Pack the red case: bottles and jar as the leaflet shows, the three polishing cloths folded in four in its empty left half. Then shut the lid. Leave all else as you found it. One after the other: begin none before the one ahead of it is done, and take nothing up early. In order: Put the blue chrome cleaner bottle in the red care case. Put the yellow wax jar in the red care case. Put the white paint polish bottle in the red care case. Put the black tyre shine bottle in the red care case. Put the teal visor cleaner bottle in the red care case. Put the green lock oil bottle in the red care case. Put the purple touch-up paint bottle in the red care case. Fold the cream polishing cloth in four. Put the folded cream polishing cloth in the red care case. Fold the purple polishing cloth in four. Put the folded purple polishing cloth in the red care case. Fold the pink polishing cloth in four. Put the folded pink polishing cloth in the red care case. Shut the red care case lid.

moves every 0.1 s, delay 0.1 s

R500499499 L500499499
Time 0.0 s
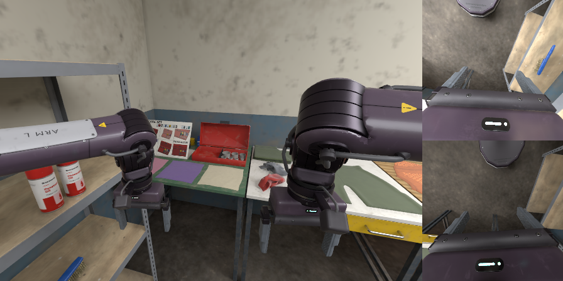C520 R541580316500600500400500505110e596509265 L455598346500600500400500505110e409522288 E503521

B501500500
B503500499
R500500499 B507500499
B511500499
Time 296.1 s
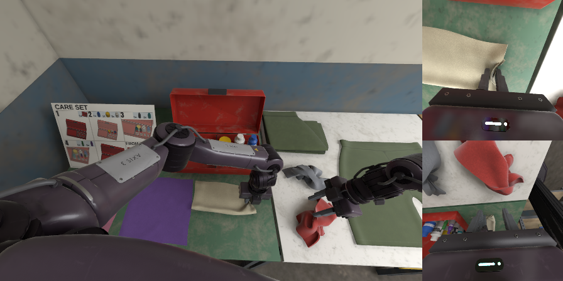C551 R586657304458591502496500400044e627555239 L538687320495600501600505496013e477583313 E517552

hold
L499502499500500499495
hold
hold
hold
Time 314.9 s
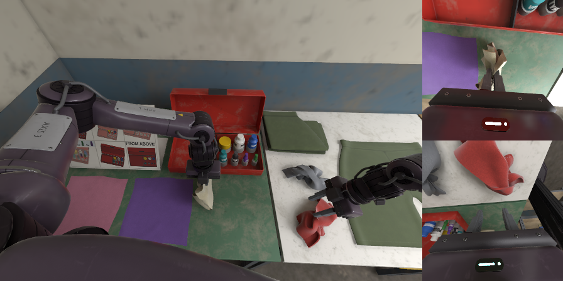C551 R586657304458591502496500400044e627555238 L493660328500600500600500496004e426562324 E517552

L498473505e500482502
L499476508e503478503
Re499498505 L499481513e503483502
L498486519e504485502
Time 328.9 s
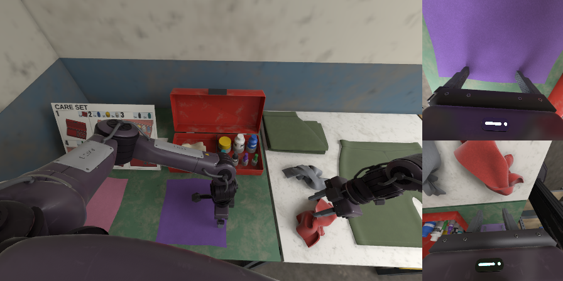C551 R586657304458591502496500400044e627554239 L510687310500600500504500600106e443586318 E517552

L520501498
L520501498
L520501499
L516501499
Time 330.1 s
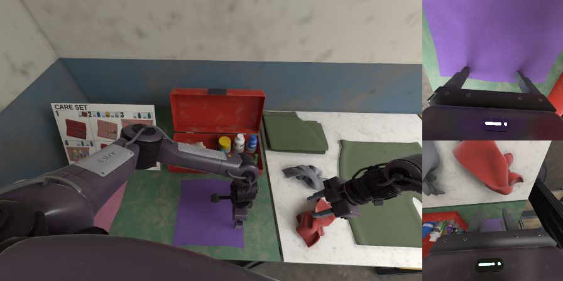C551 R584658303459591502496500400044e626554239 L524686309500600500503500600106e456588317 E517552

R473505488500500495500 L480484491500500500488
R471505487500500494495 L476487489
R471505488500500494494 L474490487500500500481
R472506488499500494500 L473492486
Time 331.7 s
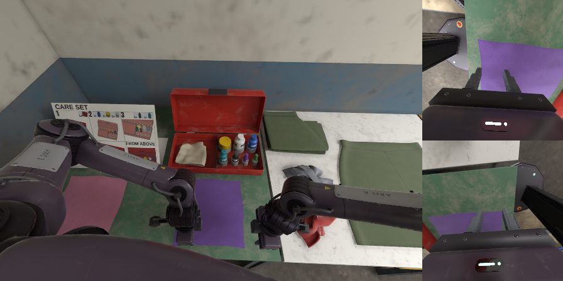C551 R537673285492600500496500400043e609569268 L480676288500600501503499600043e416580314 E517552

R475511490500500495500 L474505486499500500496
R479509491500500496500 L479504488
R486506494500500497505 L485502491
R493503497 L493500495
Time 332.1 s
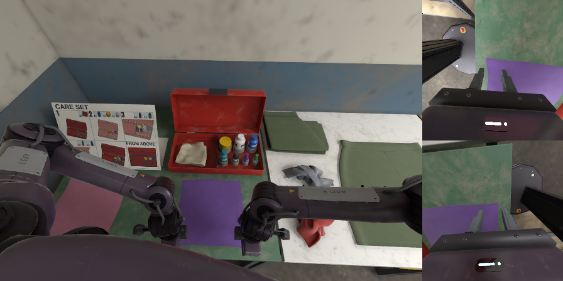C551 R528678282499600499496499400038e597576276 L470678283501600500503500600038e406578308 E517552

hold
R501499499500500500500
L501500499
hold
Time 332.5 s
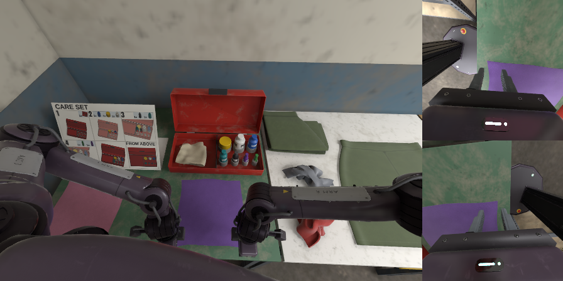C551 R526678282500600500496499400038e593577278 L469678283500600500503500600038e403577307 E517552

hold
hold
hold
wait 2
R502500499 L501500499
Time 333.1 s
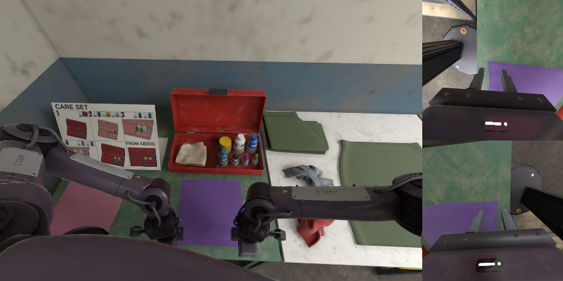C551 R526678282500600499496499400038e594577278 L469678283500600500503500600038e403577307 E517552

L502500499
R502500499
hold
hold
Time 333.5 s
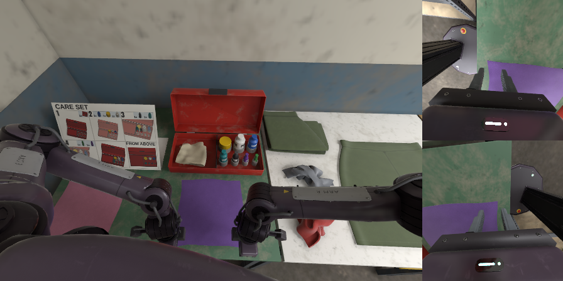C551 R527678282500600500496499400038e594577277 L469678283500600500503500600038e404577307 E517552

hold
R500503498501500500500 L500503499501501500500
R500507498501500500503e497500502 L500507499502501500503
R501512498501500499500e496504501 L500511499
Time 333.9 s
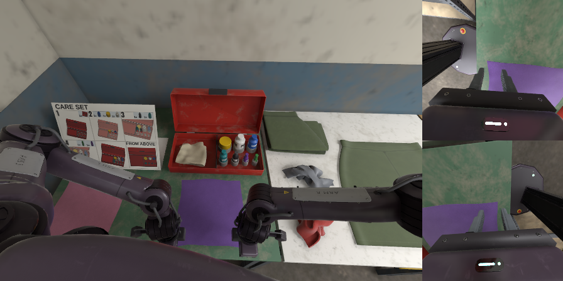C551 R527679281500600500496500400038e594577277 L469679283500600500504500600038e404577307 E517552

R501514499502500500500e497507498 L500513499502500500500
R500512498502500500500 L500512499
R500508499502500500503 L500509498501500500495
R500507499501500500495 L500507499
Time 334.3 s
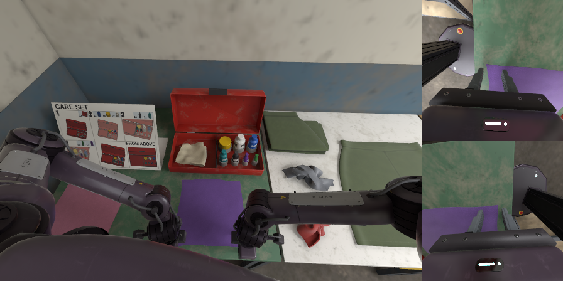C551 R527684281501600502496502400041e593579277 L469685283500600503504497600041e405580306 E517552

R501507499 L500506499
R501505499 L500505499500500500505
R501504499500500500505 L501504499
R500502499500500500514
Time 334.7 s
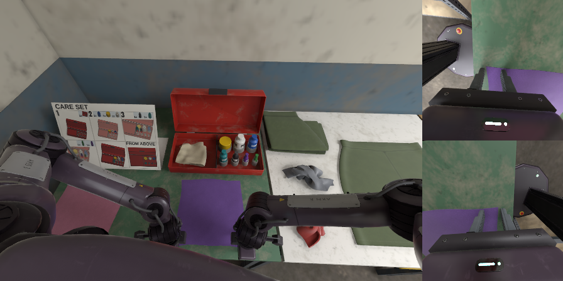C551 R527687281501600503496503400035e592581277 L469687283500600503504497600036e405581306 E517552

hold
hold
hold
R500502497499500500491
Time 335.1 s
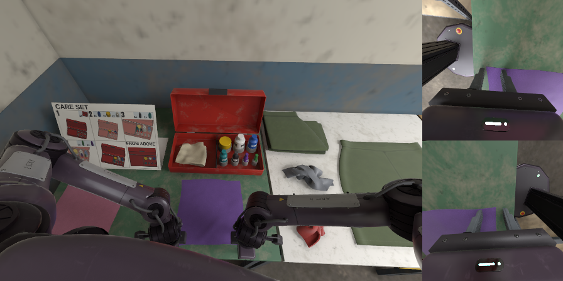C551 R527687282501600503496504400049e592581277 L469687283500600503504497600036e405581306 E517552

hold
hold
R500502496500500500479 L500501499500500500493
hold
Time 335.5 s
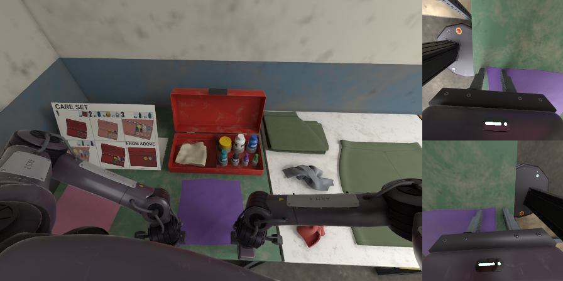C551 R527687282501600503496503400037e592581277 L469687283500600503504497600036e405581306 E517552

R501502497
hold
hold
hold
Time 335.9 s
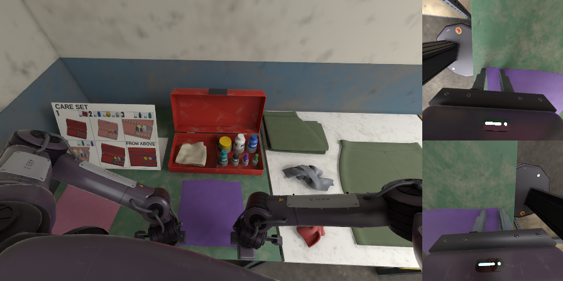C551 R527687282501600504496504400029e592581277 L469687283501600503503496600029e405581306 E517552

L500501498499500500497
hold
hold
R501502497499500500493 L499501498500501501495
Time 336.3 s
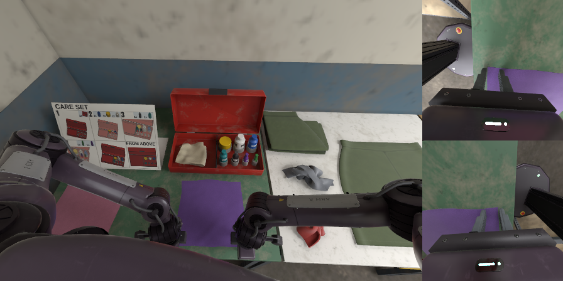C551 R527687282501600504496504400028e592581277 L469687283501600503503497600027e405581306 E517552

hold
L500502498500500500500
R501502498499500500504
hold
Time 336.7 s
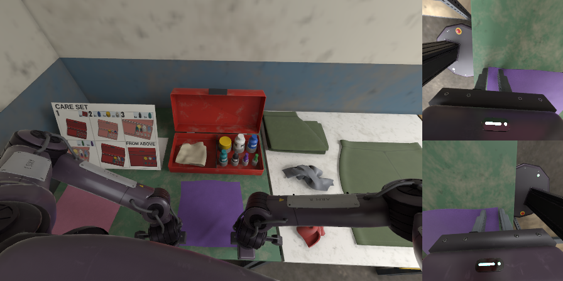C551 R527687282501600504496504400026e592581277 L469687283500600504504496600023e405581306 E517552

R501502498499500500497
R501502498500500500490 L500501499499500500492
hold
R501502498499500500500
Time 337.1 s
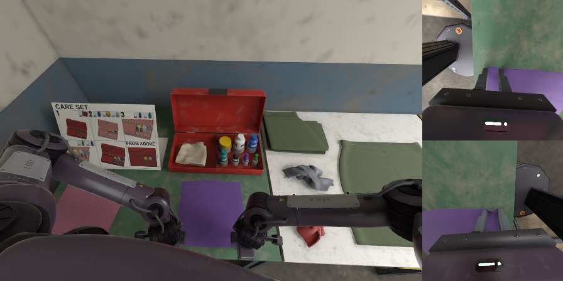C551 R527687282500600504496504400016e592581277 L469687283501600503504497600023e405581306 E517552

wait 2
R500500499500500500500 L500500499
hold
R501500500500500500504
L500500499
R501500499
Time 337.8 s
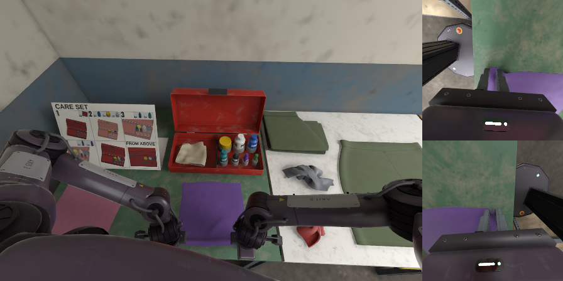C551 R527687282500600503497503400014e592581277 L469687283501600503504497600016e405581306 E517552

hold
R501500499500500500494 L500500499500500500492
hold
R500501499 L500501499
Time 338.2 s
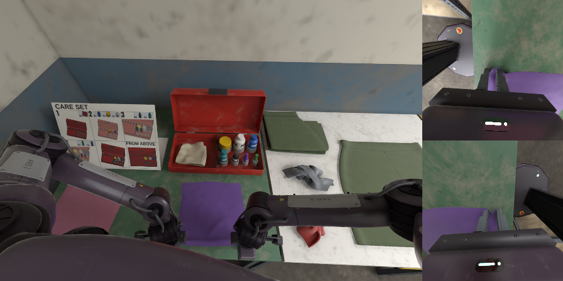C551 R527687282500600503497503400018e592581277 L469687283501600503504497600016e405581306 E517552

R500501499500500500491
R501501499500500500493
L500501499500500500495
L500501499500500500495
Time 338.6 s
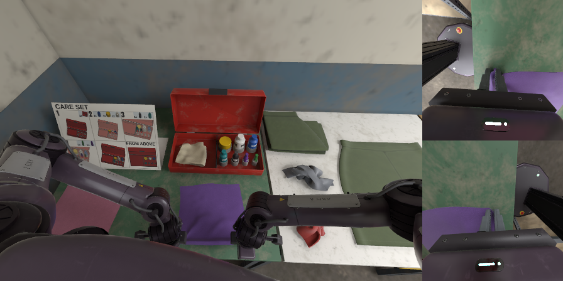C551 R527687282500600503497503400008e592581277 L469687283501600503504497600010e405581306 E517552

R501501498500500500495 L499501499500500501495
L499501499500500501495
L500501499500500500495
hold
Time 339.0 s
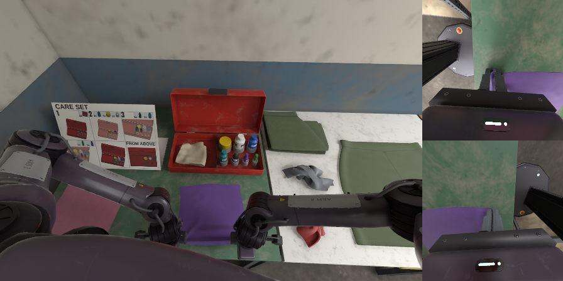C551 R526687282500600503497503400002e592581277 L469687283501600503504497600009e405581306 E517552

L499501499
hold
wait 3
R502498499 L499498499500500501500
R502494500499500499500 L499494500
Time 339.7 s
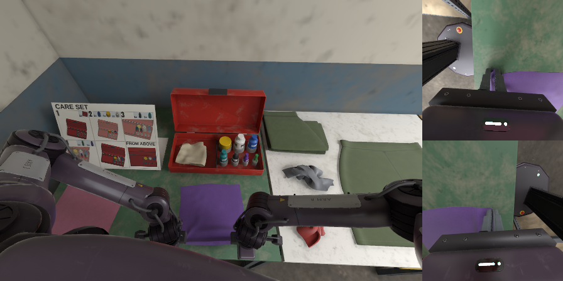C551 R526687282500600503497503400002e592581277 L469687283501600502504498600009e405581306 E517552

R501489502499501499500 L499491501
R500485502499501499500 L500488502500500501500
R500482503498500500500 L500484503499500501500
R501480505 L500482504
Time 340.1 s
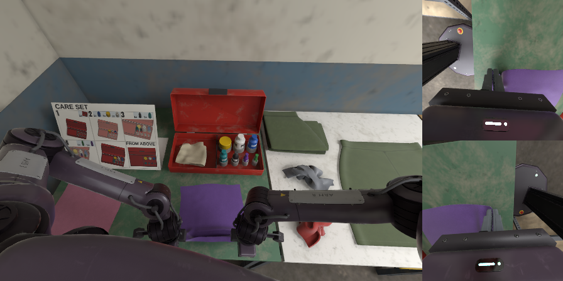C551 R527682283500600502496502400002e593579277 L469683283500600502504498600002e404579306 E517552

R501479508499500500500 L501481505499499501500
R501478510 L501481508
R500476515 L501480512
R500476518 L501480515
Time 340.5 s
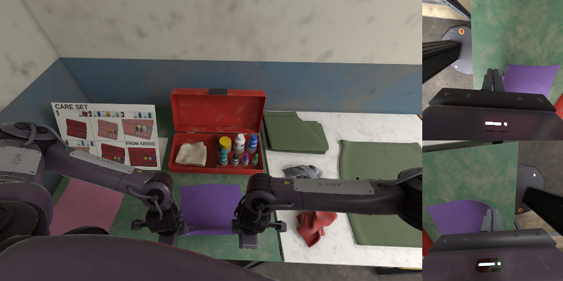C551 R527672287500600500496500400002e594574279 L469674287500600501503499600002e403576307 E517552

R500478522e497483508 L501481519
R501481526 L501483522
R501485529 L501487524
R501490530 L501491526e501488505
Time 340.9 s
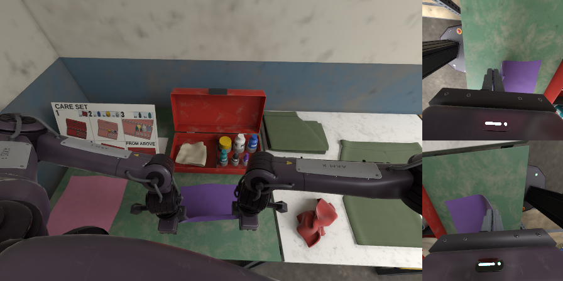C551 R527663298500600500496500400002e593567282 L470666296500600501503499600002e402571308 E517552

R501497531 L501497527
R501503531500500500500 L501502527
R501509530 L501507525
R501513528 L501511524
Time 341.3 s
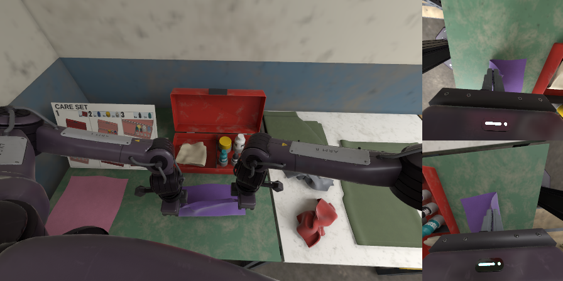C551 R527662310500600500496500400002e589565284 L470666307499600500503500600002e402568309 E517552

R502517524 L500515521
R502519521 L500516519
R501520518 L500517515
R501520515 L501517512
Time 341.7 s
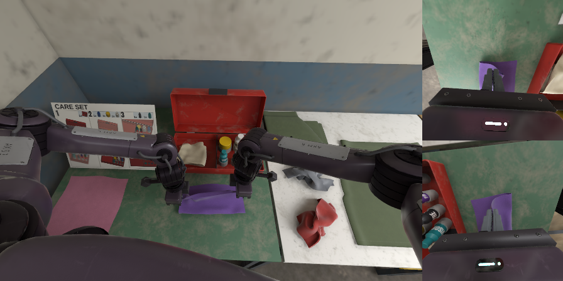C551 R527671323500600499496499400002e583569286 L470673318499600500503500600002e404569310 E517552

R501520511 L500517510
R501518509 L500515508
R501515507 L500513507
R501513506 L500511505
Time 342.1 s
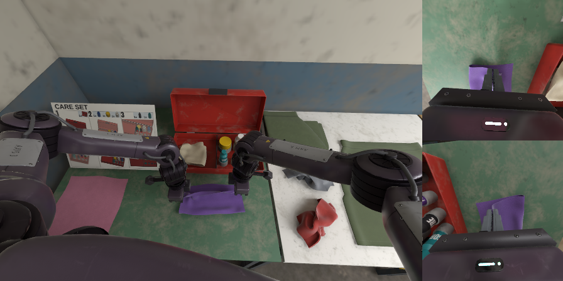C551 R527680328500600500496500400002e577573287 L470680323499600500503500600002e407572311 E517552

R501510504 L500508503
R501506502 L501505502
R501502500 L501502500
hold
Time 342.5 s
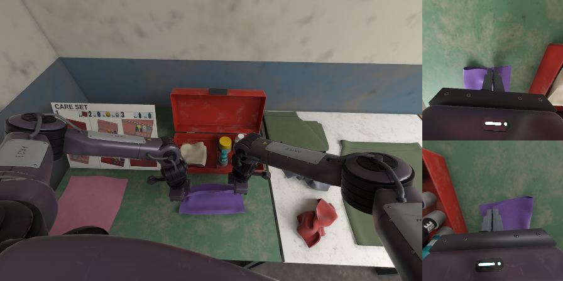C551 R527684330500600500496500400002e574576287 L470684324499600500503500600002e409574311 E517552

L500499499
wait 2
R501500499500500500514 L500499498500501500509
R501500500500500500516 L500499497499501500516
R501500501
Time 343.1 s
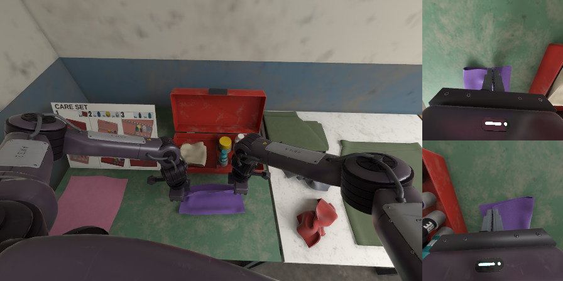C551 R527684331500600500496500400002e573576287 L470684324500600500504500600002e408574311 E517552

R501500501500500500522 L501500499500500500518
R500499501 L502500500
R500499501 L501500501
R501499503 L501499503
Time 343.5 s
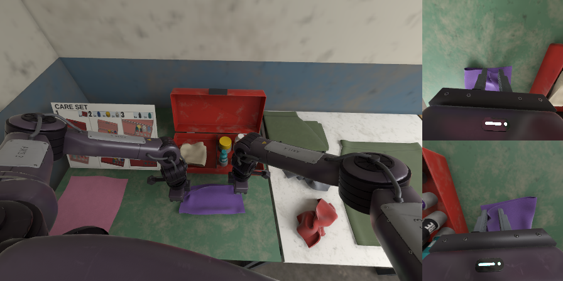C551 R527684332500600500496500400024e572576287 L470684324500600500504500600024e409574311 E517552

R501499505 L501499505
R501499508 L501499509
R501499509 L501499512
R501499508 L501499511
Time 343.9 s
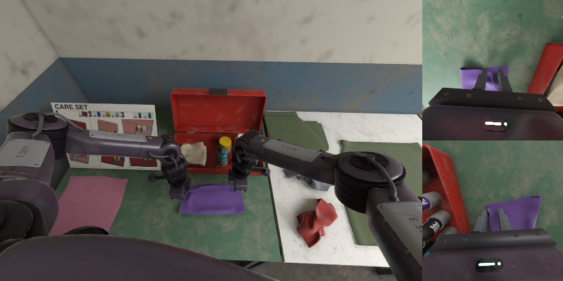C551 R528684335500600500496500400024e570576288 L470684327500600500504500600024e409574312 E517552

R501497505 L500497507e504496504
R501491502 L500490504
R502483500 L501483501
R503480498e507487503 L501480499
